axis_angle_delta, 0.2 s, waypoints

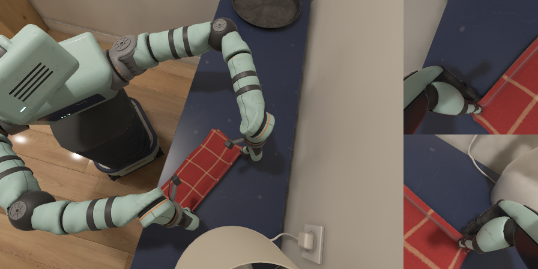R 651 174 819, -14 12 -98, 92 37 -9, 0, tips 14 34 105, 18 43 106, 4 38 104. L 564 422 818, -38 -11 -92, -88 -27 39, 0, tips 11 -35 105, 18 -42 105, 3 -41 105. Camera 645 183 1525, -27 20 -94, 50 87 4

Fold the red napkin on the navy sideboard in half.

right position: 0.1 0.0 0.0; rotation: -0.05 -0.88 -0.47 0.1; thumb: 0.6 4.2 -2.9; index: -0.4 -2.9 -1.9; middle: 0.1 -1.1 -0.8
left position: -0.1 0.1 0.1; rotation: 0.52 -0.83 0.18 0.3; thumb: 0.8 -4.5 -3.0; index: -0.5 2.9 -1.9; middle: 0.2 1.4 -0.9
